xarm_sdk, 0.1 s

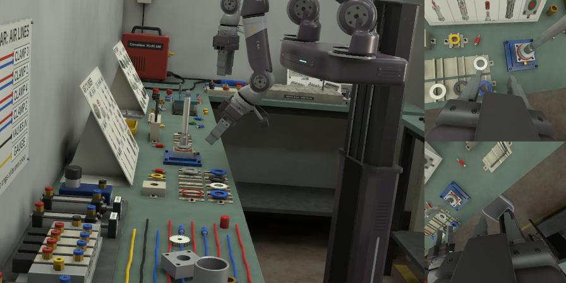R 281 -274 272, 0 0 -100, -66 -75 0, 40. L 383 13 113, 50 -27 -82, -47 -88 1, 58. Base. Camera 929 1860 543, -27 -93 -22, -96 26 9
right.set_servo_cartesian([281.3, -274.3, 272.3, 180.0, 0.2, -41.3])
right.set_gripper_position(358)
left.set_servo_cartesian([383.3, 12.7, 113.4, 179.6, -34.5, -28.0])
left.set_gripper_position(523)
base.move(0.0, 0.0, 0.0)

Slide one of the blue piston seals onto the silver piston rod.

right.set_servo_cartesian([281.1, -274.1, 272.4, 180.0, 0.1, -41.3])
left.set_servo_cartesian([373.1, 38.5, 84.4, 180.1, -41.2, -25.6])
base.move(0.0, -0.1, 0.0)
